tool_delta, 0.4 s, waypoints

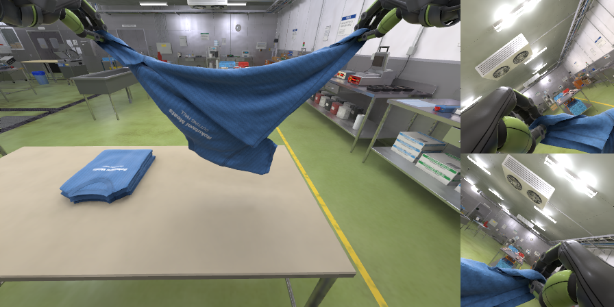R 340 -21 543, -13 64 76, -11 -77 63, 0, tips 17 45 121, 23 59 126, 4 58 124, -13 53 122, -28 56 110. L -338 -19 542, 13 64 76, -11 77 -63, 0, tips 19 -46 121, 23 -62 126, 5 -58 125, -12 -53 121, -27 -55 109. Base. Head 0 31. Camera 1354, 0 52 85, 100 0 0

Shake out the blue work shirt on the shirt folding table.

R500500500t502521489i497482493m500493497r500500500l500500500 L500500500t500479489i497519492m500508496r500500500l500500500 B500500500
